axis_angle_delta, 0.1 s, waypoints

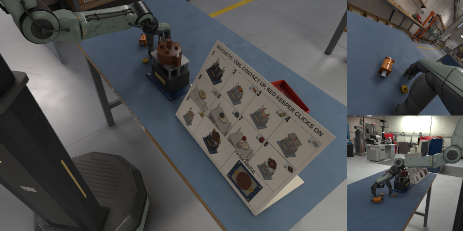R 496 -296 19, 0 -3 -100, 96 -26 1, 92, tips 19 1 149, 31 111 150, 9 114 150, -14 49 80. Base. Camera -461 -545 738, 63 12 -77, 17 -99 -2

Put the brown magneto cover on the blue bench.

position: 0.1 0.1 0.1; rotation: 0.36 0.78 0.51 0.1; gripper: 10.3; thumb: 0.0 -0.7 0.0; index: 0.0 0.7 0.0; middle: 0.0 0.7 0.0; ring: 0.0 0.0 0.0
base: 0.0 0.0 0.0
